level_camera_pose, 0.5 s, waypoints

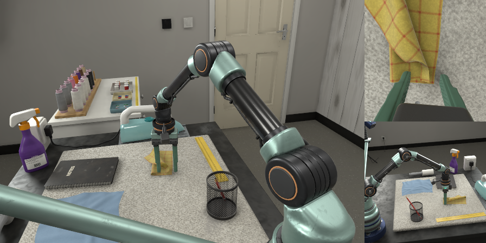R -70 492 737, 0 100 0, 100 0 0, 44. Camera 1293, -2 40 91, 100 4 0
R483623434500600500600500500044

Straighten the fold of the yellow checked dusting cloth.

R489623434500600500600500495038
